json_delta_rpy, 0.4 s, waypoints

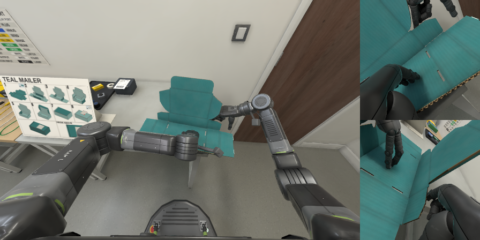R 511 -210 880, 5 16 -99, 31 94 17, 71, tips 15 -12 123, 15 105 124, 6 43 74, -10 40 66, -21 39 60. L 379 -57 865, 3 -1 -100, -97 23 -3, 96, tips 15 12 123, 21 -104 125, 4 -105 125, -12 -106 121, -28 -103 103. Base. Camera 91 0 1384, 67 1 -75, 1 -100 0

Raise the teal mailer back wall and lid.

{"right": {"position": {"x": -3.7, "y": -31.3, "z": -9.4}, "rotation": {"roll": 0.4, "pitch": -0.2, "yaw": -2.4}, "thumb": {"thumb_x": 1.0, "thumb_y": -0.1, "thumb_z": -0.1}, "index": {"index_x": 0.0, "index_y": 0.0, "index_z": 0.1}, "middle": {"middle_x": 0.0, "middle_y": 0.0, "middle_z": 0.2}, "ring": {"ring_x": 0.0, "ring_y": 0.0, "ring_z": -0.7}, "little": {"little_x": 0.2, "little_y": 0.0, "little_z": 0.0}}, "left": {"position": {"x": -2.6, "y": 1.0, "z": -6.9}, "rotation": {"roll": 0.3, "pitch": 1.8, "yaw": -0.5}, "thumb": {"thumb_x": 0.1, "thumb_y": 0.4, "thumb_z": 0.3}, "index": {"index_x": 0.0, "index_y": -1.9, "index_z": -0.1}, "middle": {"middle_x": 1.3, "middle_y": 7.1, "middle_z": 2.0}, "ring": {"ring_x": 0.2, "ring_y": 0.7, "ring_z": 0.7}, "little": {"little_x": -0.2, "little_y": -0.7, "little_z": 0.4}}, "base": {"forward": 0.3, "left": 0.0, "turn_left": 0.0}}
